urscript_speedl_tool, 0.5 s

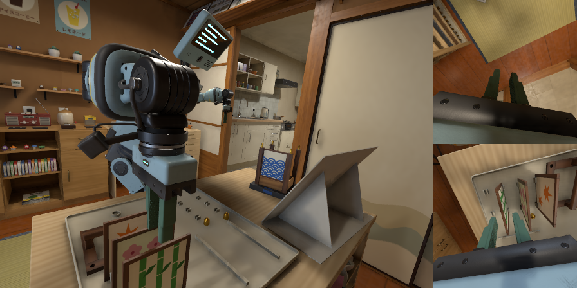R -72 192 276, -1 100 0, -67 0 74, 30. L 77 120 1528, 0 100 0, -3 0 100, 20. Base. Camera 360, 2 19 98, 100 -9 0

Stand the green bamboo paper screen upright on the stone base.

speedl(in_tool([-0.003, 0.000, 0.080, 0.01, 0.00, 0.02]), a=5) # right
rq_move(186) # right
speedl(in_tool([0.000, 0.000, 0.000, 0.00, 0.00, 0.00]), a=5) # left
rq_move(209) # left
set_base([0.000, 0.000, 0.000])
